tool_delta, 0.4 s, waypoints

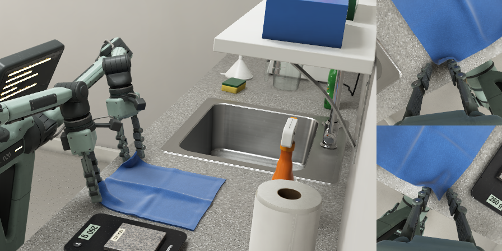R -167 683 1294, 26 97 -2, 4 -3 -100, 40. L -99 682 1511, 22 97 -13, -62 4 -78, 40. Camera 1623, 3 36 93, 100 -7 0

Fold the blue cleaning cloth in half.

R500499460494489549500 L500504460507488450500
